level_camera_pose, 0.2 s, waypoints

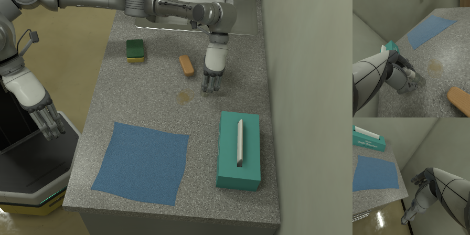R -322 778 572, 0 100 0, 65 0 -76, 104, tips 9 -10 133, 25 112 135, 7 113 135, -11 113 131. L 126 945 841, -1 100 -1, 13 1 99, 24, tips 15 -29 134, 25 -72 136, 6 -67 134, -11 -64 131. Camera 1003, 1 81 59, 100 -2 0
R419694393500600500565500424104t500500500i500500500m500500500r500500500 L532736460499600499513501599024t500500500i500500500m500500500r500500500

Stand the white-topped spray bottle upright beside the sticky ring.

L532737460499600499513501599009t500495499i499505499
